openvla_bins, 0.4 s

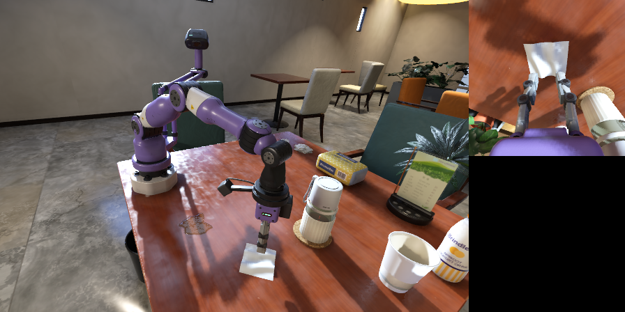R 62 180 479, -6 89 46, 25 -43 87, 27. Camera 447, 6 -89 -46

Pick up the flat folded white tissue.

127 133 130 129 127 129 85
